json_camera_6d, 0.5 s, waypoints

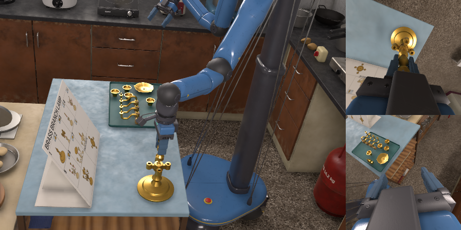R -85 -503 2241, -58 81 -11, -74 -45 50, 94. L -42 116 1466, -13 82 56, 23 58 -78, 28. Base. Camera 1126, 12 -82 -56
{"right": {"position": [-0.085, -0.503, 2.241], "rotation": [-0.358, -0.371, -0.857, -0.735, -0.454, 0.504], "gripper": 0.094}, "left": {"position": [-0.042, 0.116, 1.466], "rotation": [0.965, -0.029, 0.260, 0.229, 0.576, -0.785], "gripper": 0.028}, "base": [0.000, 0.000, 0.000]}

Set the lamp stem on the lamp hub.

{"right": {"position": [-0.085, -0.503, 2.242], "rotation": [-0.358, -0.372, -0.857, -0.735, -0.454, 0.504], "gripper": 0.094}, "left": {"position": [-0.044, 0.124, 1.473], "rotation": [0.966, -0.032, 0.258, 0.230, 0.571, -0.788], "gripper": 0.020}, "base": [0.000, 0.000, 0.000]}
